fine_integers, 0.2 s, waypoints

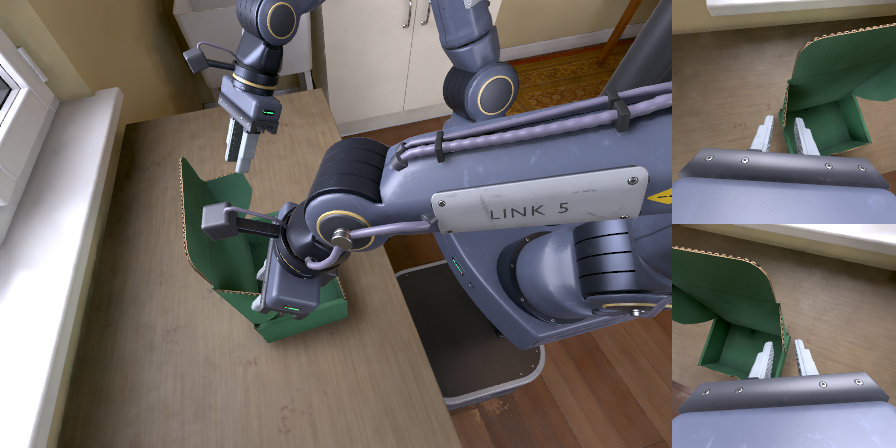R 541 -129 218, 45 26 -85, 41 -91 -7, 30. L 523 123 219, 49 -18 -85, -26 -96 5, 30. Base. Camera 460 332 612, -10 -58 -81, -97 24 -5
54132,-12860,21762,-28099,-5723,-7594,3036,52348,12335,21933,28926,-3697,7974,2995,0,0,0

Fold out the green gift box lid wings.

54552,-12336,20707,-28107,-5780,-7638,3036,53115,11921,21174,28926,-3637,7951,2995,-2,10,-4
